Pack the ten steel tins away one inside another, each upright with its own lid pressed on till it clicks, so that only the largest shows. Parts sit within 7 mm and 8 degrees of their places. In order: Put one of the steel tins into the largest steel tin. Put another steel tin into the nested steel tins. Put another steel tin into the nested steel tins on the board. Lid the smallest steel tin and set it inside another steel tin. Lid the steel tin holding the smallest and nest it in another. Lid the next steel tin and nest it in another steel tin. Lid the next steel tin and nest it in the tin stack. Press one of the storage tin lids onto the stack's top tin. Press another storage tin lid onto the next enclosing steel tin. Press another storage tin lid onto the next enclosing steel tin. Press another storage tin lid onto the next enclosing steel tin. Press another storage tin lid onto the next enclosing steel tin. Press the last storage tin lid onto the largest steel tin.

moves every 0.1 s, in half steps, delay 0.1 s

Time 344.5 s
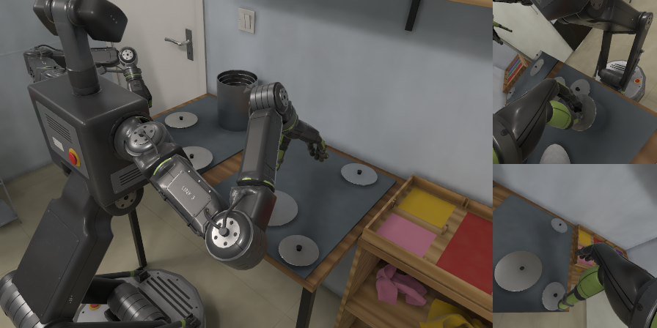C537 R535637438500600500586500551096t515488623i521606624m504606625r487607622l472604602e499626361 L404678560500600500457500590006t514465624i524444626m506443623r490457556l478458551e326626563

L499520502
L499520502t503477491i498512495m501506498
hold
hold
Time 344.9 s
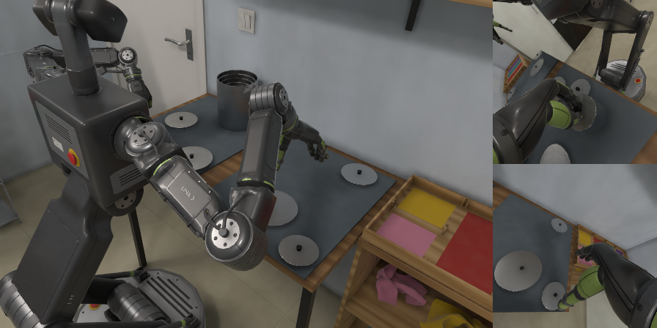C537 R535638438500600500586500551096t515488623i521606624m504606625r487607622l472604602e499626361 L404678560501600500456500590006t515465624i525444625m506444623r490457556l478458551e326627563

hold
L496516501
L494510500
L496504499
L496498499
L498494499
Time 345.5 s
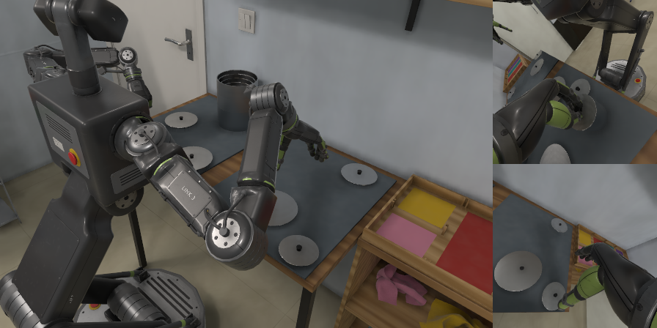C537 R535638438500600500586500551096t515488623i521606624m504606625r487607622l472604602e499626361 L404678560500600500456500590005t515465624i525445625m506444624r490457556l478458551e326627563

L498490499
L500484500m499508496
L500480500
L500470500500498500500
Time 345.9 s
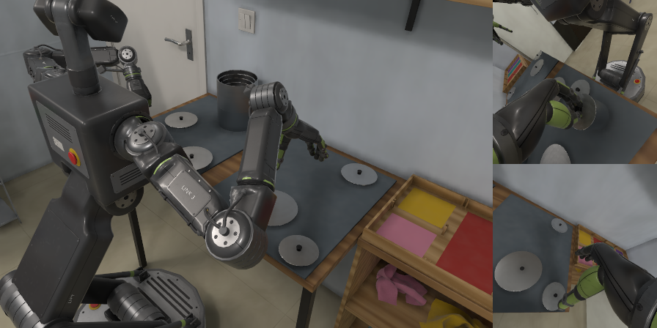C537 R535637439500600500586500551096t515488623i521606624m504606625r487607622l472604602e499626361 L403676560500600500457500590005t514463624i526445625m506443624r490457556l478458551e326626563

L500458500500492500500
L499444498500488500500t505479492m500509496
L499440498498486501500
L507442504498486501500
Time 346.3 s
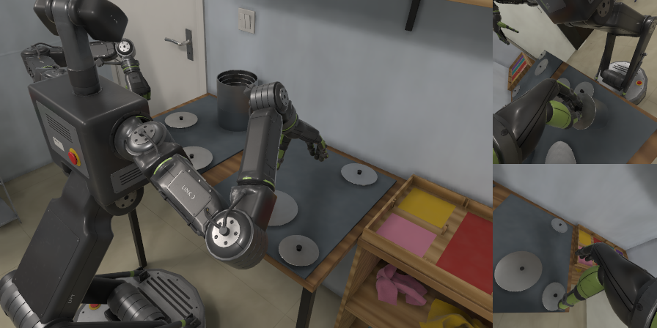C537 R535637439500600500586500551096t515488623i521606624m504606625r487607622l472604602e499626361 L403668560500600500452500588004t514463624i526444625m506443624r490457556l478458551e324625562

L520448513500484500500e513488511
L535448522500482500500
L547446527500478500500
L557444534500472500500
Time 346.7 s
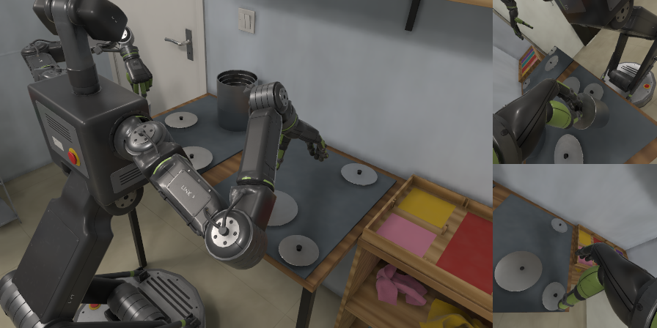C537 R535637439500600500586500551096t515488623i521606624m504606625r487607622l472604602e499626361 L407657562500600500442500582005t515463624i526444625m506443624r490457556l478458551e327622564

L563440541500468500500
L567438542500464500500
Re499500498 L569438540500462500500e554478523
L568438538502462499500
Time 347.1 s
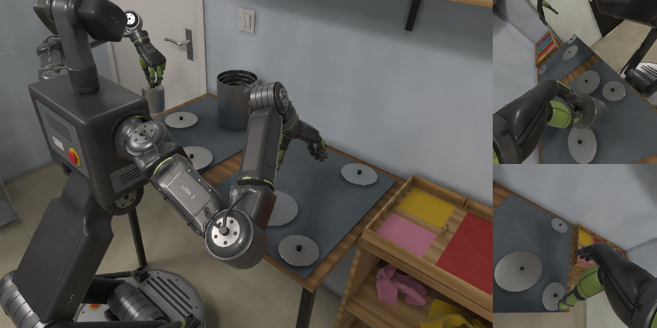C537 R535638439500600500586500551096t515488623i521606624m504606625r487607622l472604602e499626361 L420645571499600499425500566005t515463624i526444625m506443624r490457556l478458551e338621570

L568436536502464499500
L569438533502464499500t504480492i495513495m500510495
L571442533502462499500
L574450528502462499500
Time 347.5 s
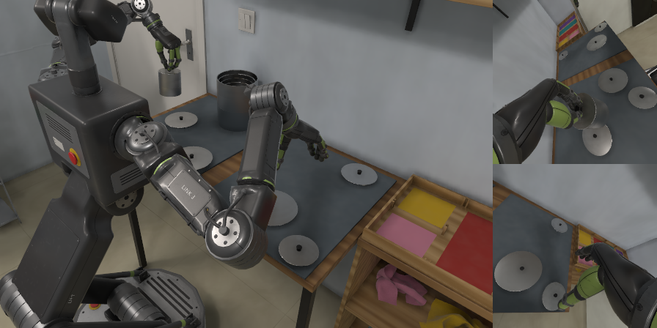C537 R535638439500600500586500551096t515488623i521606624m504606625r487607622l472604602e499626361 L435632579499600499410500543005t515463624i526444626m506443624r490457556l478458551e351615574

L577456523501462498500
L580456520501462498500i496515494m499508496
L582454520502464499500e569458496
L580458520502466499500e570456492
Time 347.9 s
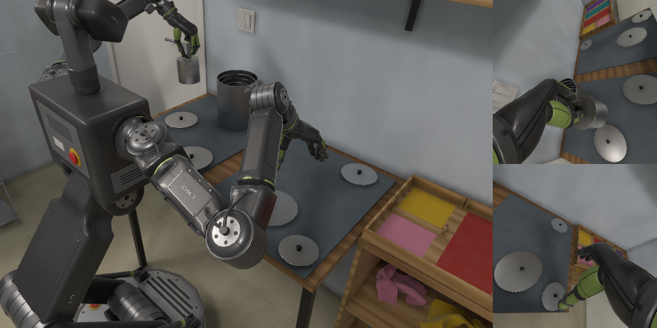C537 R535638439500600500586500551096t515488623i521606624m504606625r487607622l472604602e499626361 L452622584500600499401500516005t517463624i524443626m507444623r490457556l478458551e365609576

L576466521502466499500
L570476521502470499500
L562484523502474499500t501480492
L561492525501476498500
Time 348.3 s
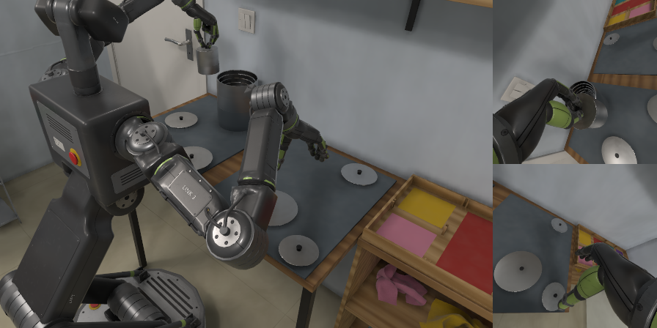C537 R535638439500600500586500551096t515488623i521606624m504606625r487607622l472604602e499626361 L469616589499600499400499492005t517463624i524443626m506444623r490457556l478458551e380601573

L561500527501476498500
L567504528502476499500
L570504529502478499500t500480492m500507497
L564506524502480499500
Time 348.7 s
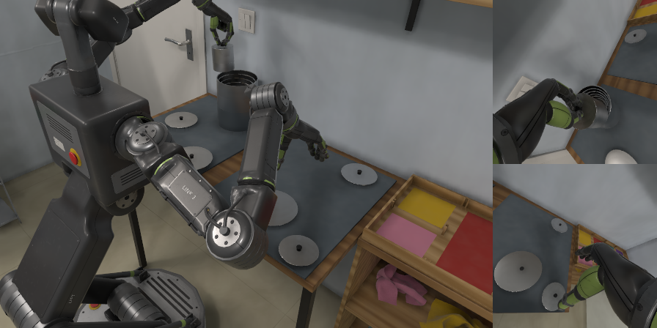C537 R535638439500600500586500551096t515488623i521606624m504606625r487607622l472604602e499626360 L483615595499600499403499474005t517463624i524443626m506444623r490457556l478458551e395598569

L551512520502482499500
L533522514502486499500
L515530508502488499500
L503532505499492498500e493512506
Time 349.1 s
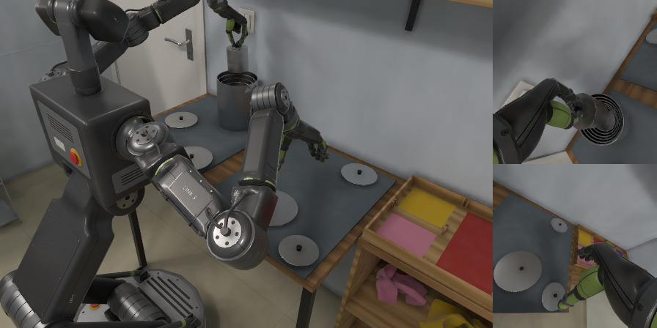C537 R536638439499600500586500551096t515488623i521606624m504606625r487607622l472604602e499626360 L495619599499600499408499462005t516463624i524443626m506443624r490457556l478458551e408597563

L499526502499494498500
L496512501
L497502497t500480492
hold
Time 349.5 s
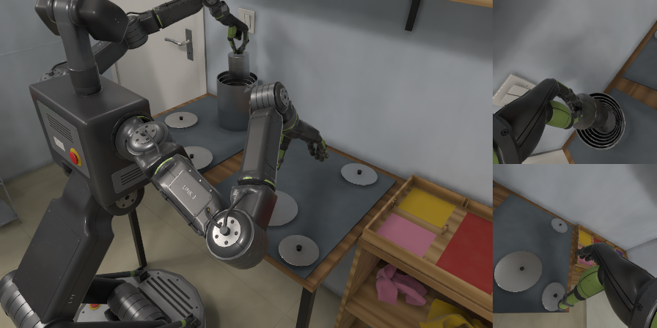C537 R535638439500600500586500551096t515488623i521606624m504606625r487607622l472604602e499626360 L496625600500600499410499457005t516463624i524443626m506443624r490457556l478458551e407600564

hold
hold
hold
hold
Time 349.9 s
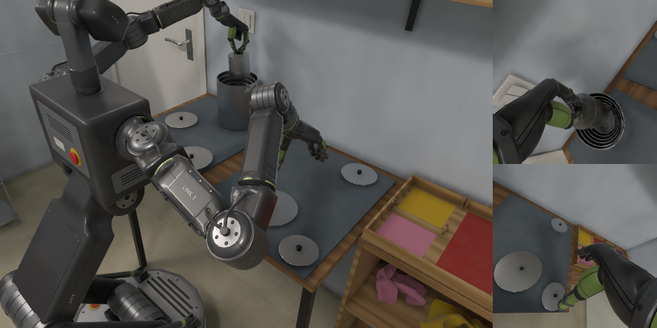C537 R535638439499600500586500551096t515488623i521606624m504606625r487607622l472604602e499626360 L496625600500600499410499457005t516463624i524443626m506443624r490457556l478458551e407600564

L494496500
L492494500t500481493m500508496
hold
hold
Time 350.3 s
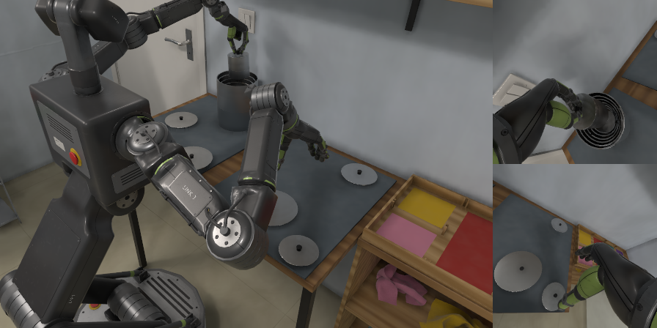C537 R535638439499600500586500551096t515488623i521606624m504606625r487607622l472604602e499626360 L496625600500600499410499457005t515463624i524443626m506443624r490457556l478458551e406600565

hold
hold
hold
L499502498503500505500
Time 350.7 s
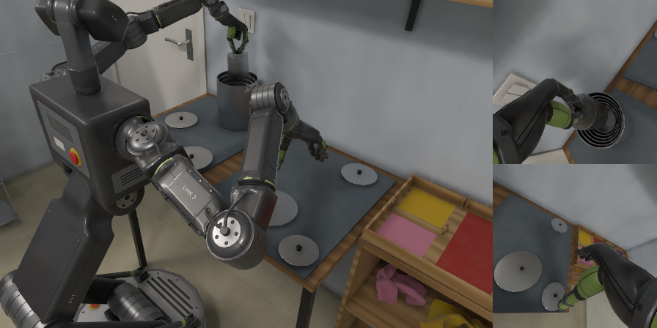C537 R535638439499600500586500551096t515488623i521606624m504606625r487607622l472604602e499626360 L496625600500600499410499457006t514464624i524444626m506443624r490457556l478458551e406600565

L500512500506500509500
L502530499505500509500
L500548500504500507500
L500560500
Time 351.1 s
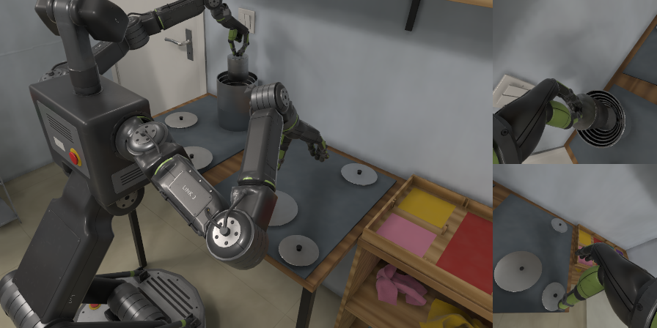C537 R535638439500600500586500551096t515488623i521606624m504606625r487607622l472604602e499626360 L496628600495600502410496457006t514464624i524444626m506443624r490457556l478458551e409600564

L498562501
L499554498
L499540498
L499526498
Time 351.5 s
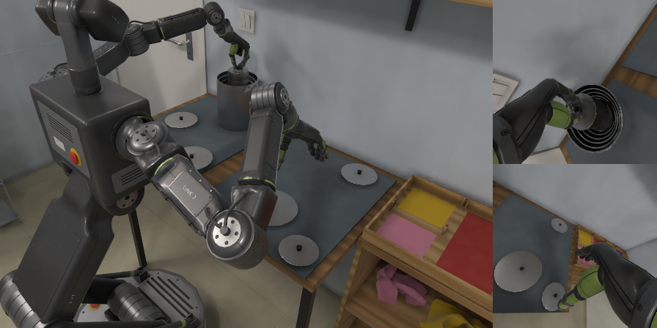C537 R535638439499600500586500551096t515488623i521606624m504606625r487607622l472604602e499626360 L497642600493600503410495457006t514464624i524444626m506443624r490457556l478458551e407607566

L498518499
L496514499
L494514500
L496508499t502479492i498512495
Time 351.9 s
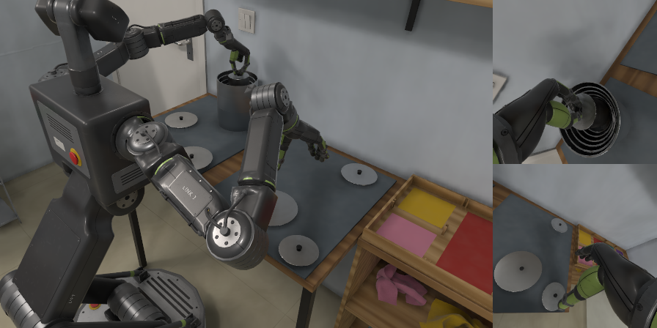C537 R535638439499600500586500551096t515488623i521606624m504606625r487607622l472604602e499626360 L497647600493600503410495457006t514464624i524444626m506443624r490457556l478458551e406610567

hold
hold
hold
hold
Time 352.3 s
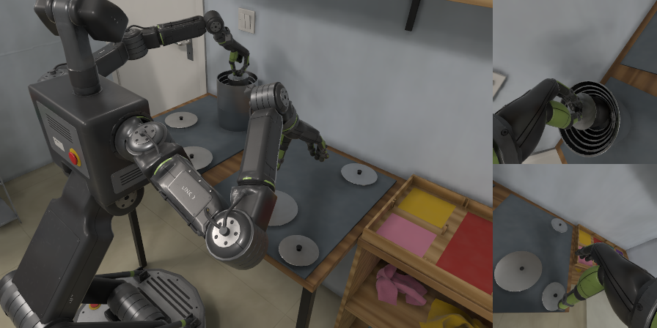C537 R535638439500600500586500551096t515488623i521606624m504606625r487607622l472604602e499626361 L497647600494600503410496457005t514465625i525446625m506444623r490457556l478458551e406610567

L498500499
L496494499t503478492i497510496
L496486499e501484498
L498480499e501486496
L498480499e505490497
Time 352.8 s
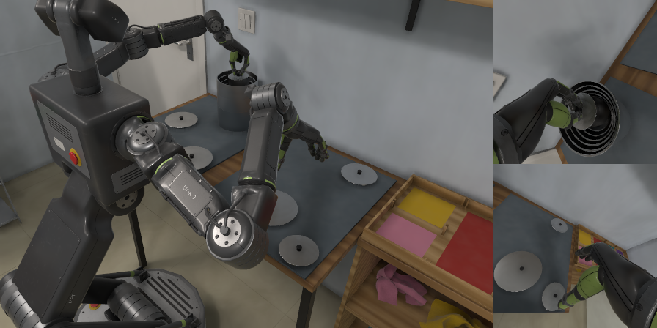C537 R536638439499600500586501551096t515488623i521606624m504606625r487607622l472604602e499626361 L497647600493600503410495457005t514464624i525445625m506443623r490457556l478458551e406609567

L496486499
hold
L496494501t504480492i496511495m499509496
hold
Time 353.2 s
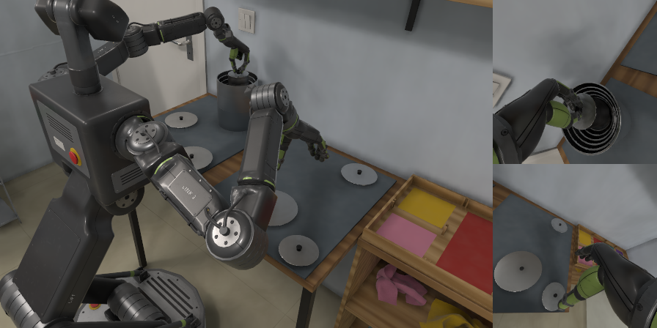C537 R535638439500600500586500551096t515488623i521606624m504606625r487607622l472604602e499625360 L497644600493600503410495457004t514464624i526445625m507443624r490457556l478458551e406608567

hold
hold
hold
hold
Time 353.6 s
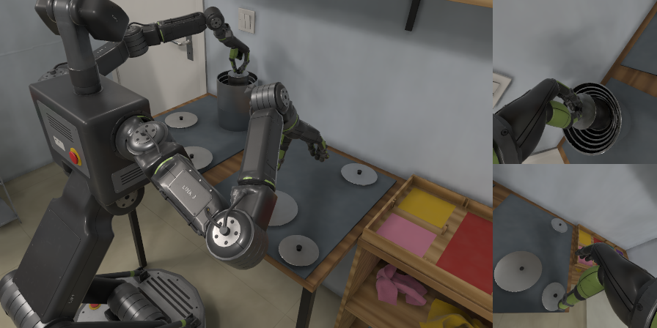C537 R535638439499600500586500551096t515488623i521606624m504606625r487607622l472604602e499625360 L497644600493600503410495457004t514463624i525444625m506443624r490457556l478458551e406608567

hold
L494500500502500501500t505481493i496513495
L491504498505500503500
L491508498
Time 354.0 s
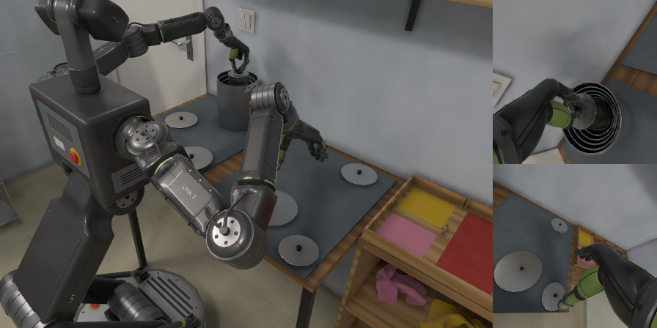C537 R535638439499600500586500551096t515488623i521606624m504606625r487607622l472604602e499625360 L496644600493600504410495457004t514463624i525444626m506443624r490457556l478458551e406608567

L494512500
L496512499
L496510499
hold
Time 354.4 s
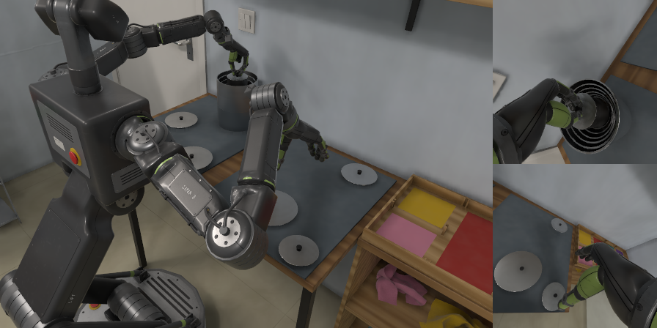C537 R535638439499600500586500551096t515488623i521606624m504606625r487607622l472604602e499625360 L496648600492600505410495457004t516463624i525444626m506444624r490457556l478458551e405610568

hold
hold
hold
hold
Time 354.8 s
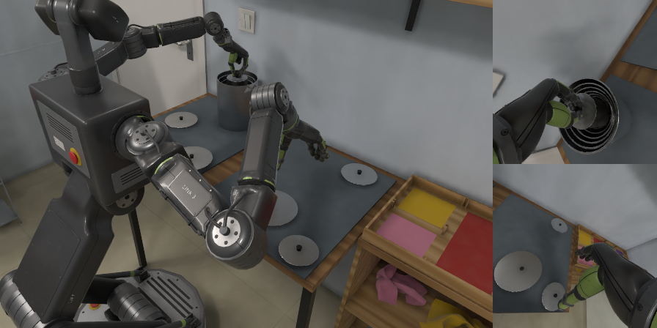C537 R535638439499600500586500551096t515488623i521606624m504606625r487607622l472604602e499625360 L495648600492600505410495457004t516463624i525444626m506444624r490457556l478458551e405610568

L499512498501500502500
L503528497501500504500
L504544499501500504500
L500550500
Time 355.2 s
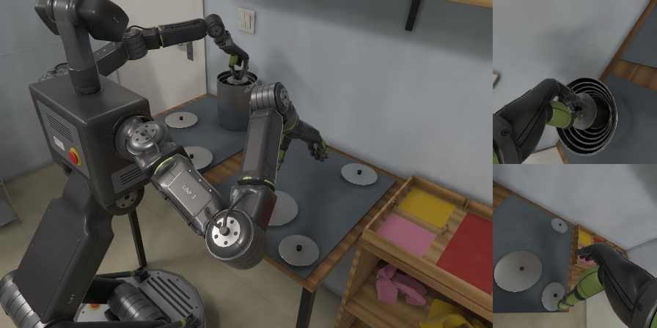C537 R535638439500600500586500551096t515488623i521606624m504606625r487607622l472604602e499625360 L496652600490599505410493457004t516463624i525444626m506444624r490457556l478458551e406611568

L496556501
L496556501t502481492i496514494
L496548501
L498536501e502516499
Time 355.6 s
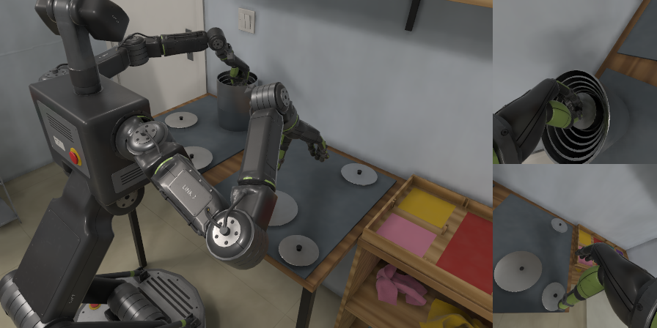C537 R535638439499600500586500551096t515488623i521606624m504606625r487607622l472604602e499625360 L496664600489599506410493457004t516463624i525444626m506444623r490457556l478458551e406617568

L496526501e500510500
L496516501e502504499
L496506501
hold
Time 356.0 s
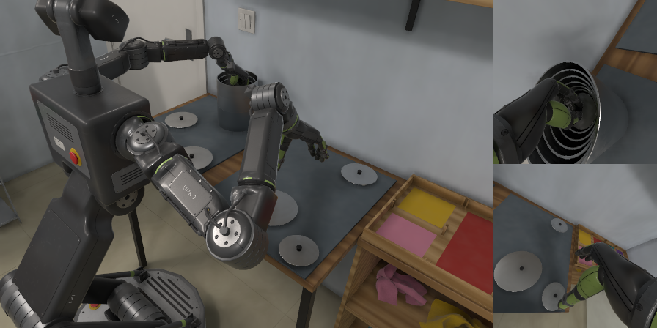C537 R535638439499600500586500551096t515488623i521606624m504606625r487607622l472604602e499626360 L496671600489599506410493457004t515463624i526445626m506444624r490457556l478458551e406620568

L498496499
hold
hold
hold
L498498499t501490497i497507497m500504498
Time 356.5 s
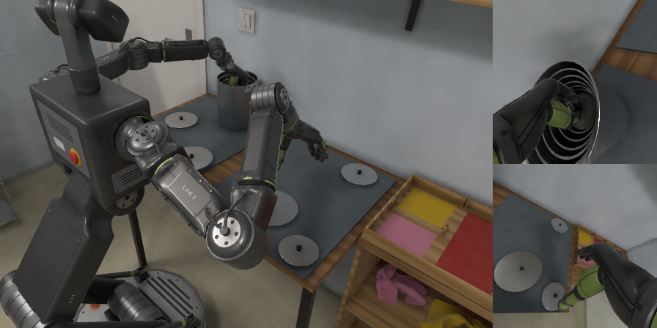C537 R535638439499600500586500551096t515488623i521606624m504606625r487607622l472604602e499626360 L496671600489599506410493457004t515463624i526445626m506444624r490457556l478458551e406620568

Lt499500500i500501500m500501500
Lt500502500i500498500m500498500
Lt500503500i500496500m500496500
L496494501t500505500i500491500m500493500r500501502l500501501
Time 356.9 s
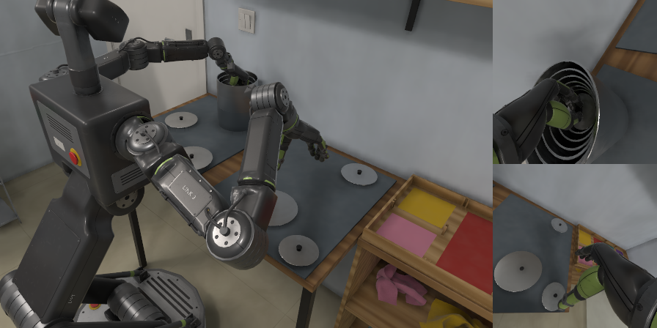C537 R535638439500600500586500551096t515488623i521606624m504606625r487607622l472604602e499626360 L496671600489599506410493457009t515466624i526443626m506442624r490457556l478458551e406620568

L496490501i499492499m500492501r501503503l501503503
L496486501i498496500m500496501r500502506l500501504
L496480499r500501504l500501503
L498470499i499501500m501501501r500500503l501501506
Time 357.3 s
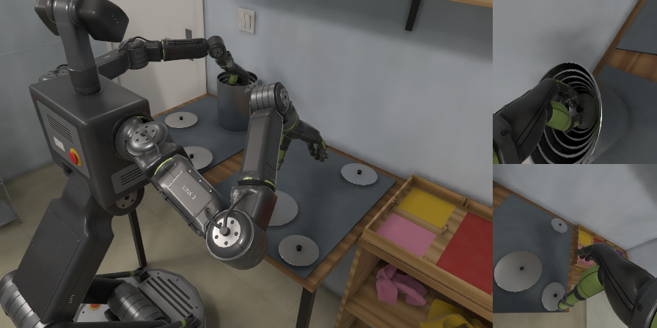C537 R535638439500600500586500551096t515488623i521606624m504606625r487607622l472604602e499626360 L496669600489599506410493457020t515470624i524435625m506435625r490460560l478460554e406619568

L498462501r500500502
L498466499r500500502
L496476499t500499500r500500502
L496486499r500500502
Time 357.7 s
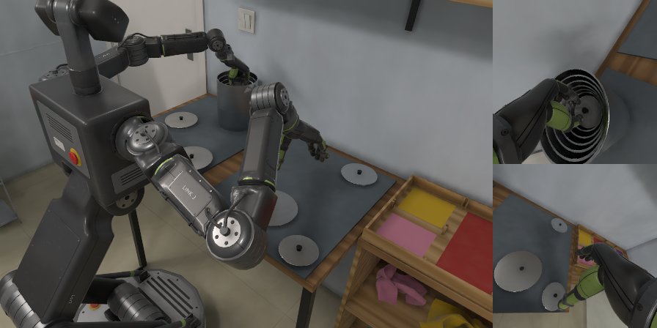C537 R535638439499600500586500551096t515488623i521606624m504606625r487607622l472604602e499626360 L496663600489599506410493457019t515471625i524436625m507436625r490460563l479461559e406617568

Lr500500502
Lr500500502
hold
L498496501
L498486501
L500472500
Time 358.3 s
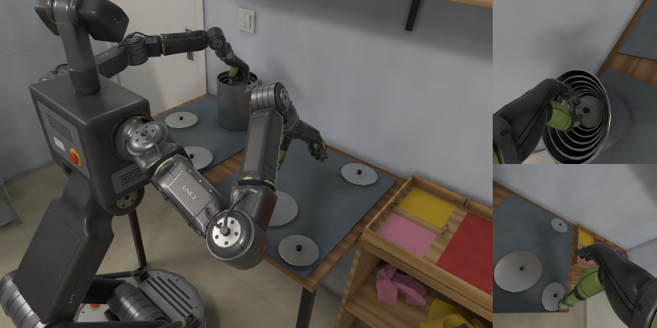C537 R535638439499600500586500551096t515488623i521606624m504606625r487607622l472604602e499626360 L496662600489599506410493457019t515470624i524436625m507436625r490460566l479461559e406616568

L500458500
L500448500
L498438501500502500500
L496436499499506498500
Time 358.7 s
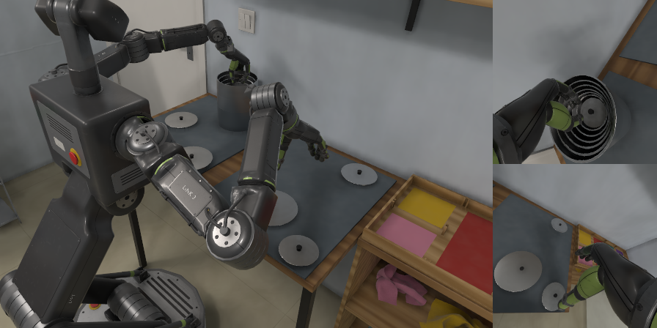C537 R535638439500600500586500551096t515488623i521606624m504606625r487607622l472604602e499626360 L497654600489599506410493457019t515470624i524436625m507436625r490460566l479461559e407612567

L493436498499508496500
L488442495497510497500
L470452481497514497500e468476513
L451466465497518497500
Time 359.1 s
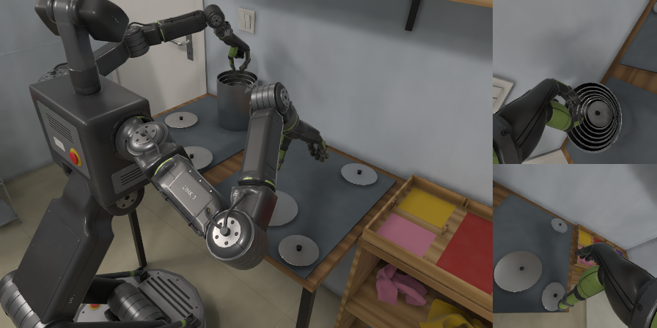C537 R535638439499600500586500551096t515488623i521606624m504606625r487607622l472604602e499626360 L496641600491599506408494462019t515470624i524436625m507436625r490460566l479461559e407607566

L433474452497522497500
L427480443497526497500
L433486443497526497500
L442494445495524497500
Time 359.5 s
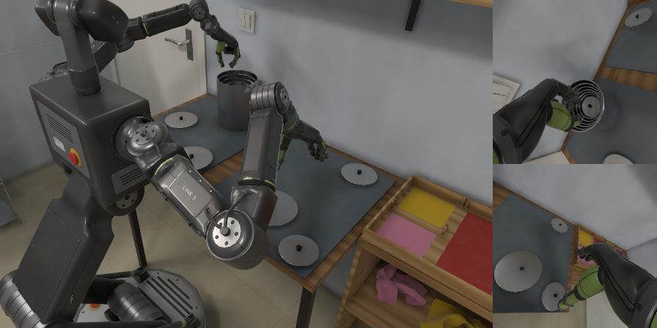C537 R535638439500600500586500551096t515488623i521606624m504606625r487607622l472604602e499626361 L484635590495600505403496478018t515470624i524436625m507436625r490460566l479461559e391606573

L437508444493528498500e431516514
L426522441493532498500e421520513
L419536439493536498500
L419542437493538498500
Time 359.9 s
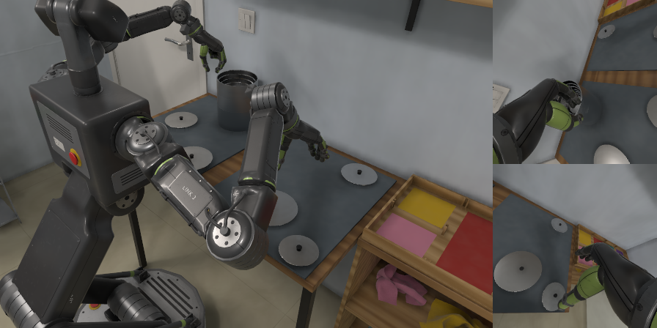C537 R536638439499600500586500551096t515488623i521606624m504606625r487607622l472604602e499626361 L471637578498600503400498498018t515470624i524436625m507436625r490460566l479461559e375609576

L423544436495540497500
L426544433498540499500
L429546434498540501500
L429548436499540502500
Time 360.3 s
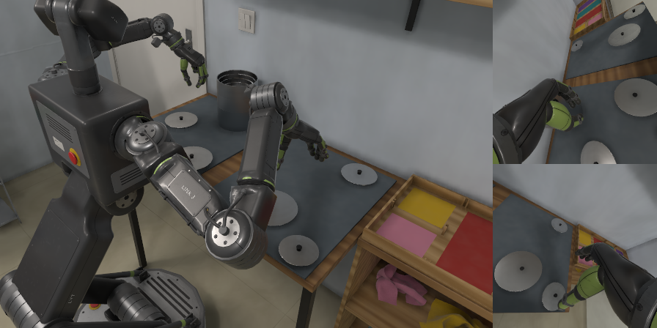C537 R535638439500600500586500551096t515488623i521606624m504606625r487607622l472604602e499626360 L455646565501600501404500526018t515470624i524436625m507436625r490460566l479461559e360617576

L424554440499538502500e443520488
L421560445498538501500e438518484
L420566449498538501500
L421570453498538501500
